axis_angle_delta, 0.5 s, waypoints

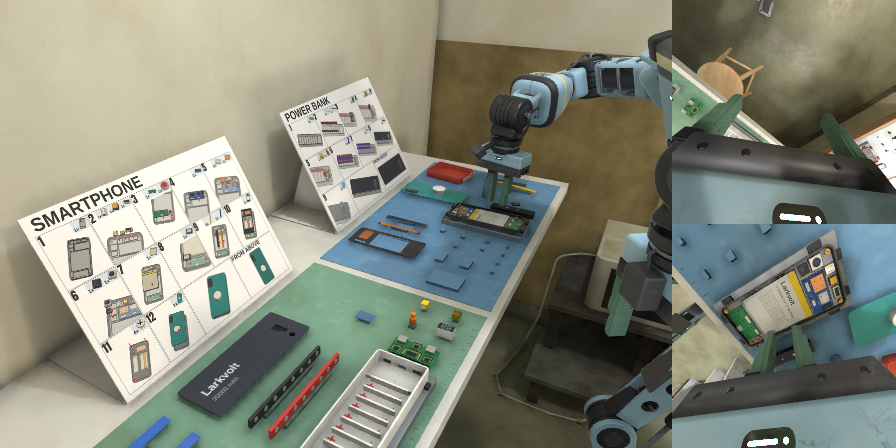R 356 -345 883, 0 0 -100, 82 -58 0, 23. L 290 389 1041, 0 0 -100, -25 97 0, 110. Base. Camera 529 855 1418, 16 -87 -46, -98 -17 0

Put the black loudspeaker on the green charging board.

right position: -4.0 -6.5 -0.1; rotation: 0.00 0.00 -1.00 33.2; gripper: 2.5
left position: 0.0 0.0 0.0
base: 0.0 0.0 0.0
